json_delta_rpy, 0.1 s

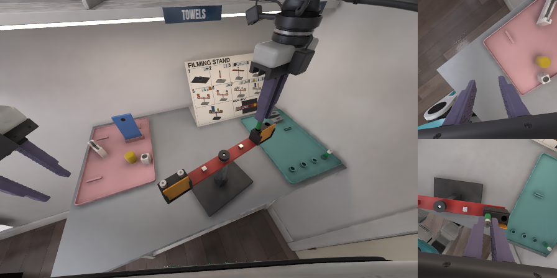R 438 -164 1121, 0 0 -100, 53 -85 0, 13. L 300 340 1057, 0 0 -100, 98 -19 0, 45. Base. Head -3 48. Camera 149 -4 1355, 67 -3 -74, -5 -100 0

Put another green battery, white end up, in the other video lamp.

{"right": {"position": {"x": 0.0, "y": 0.5, "z": -1.5}, "grip": 0.07}}
